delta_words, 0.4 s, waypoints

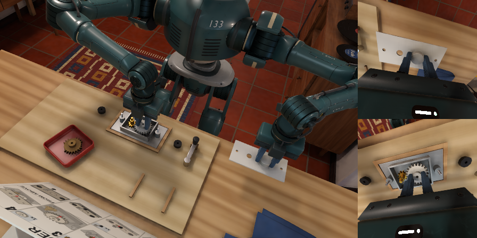R -42 683 533, 0 100 0, 92 0 -40, 20. L 315 626 388, 0 100 0, 92 0 -39, 30. Base. Camera 737, 8 77 63, 99 -11 0

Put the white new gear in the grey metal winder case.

R right 1 down 4 tipaway 0 close 20 L right 0 close 30 B500500500
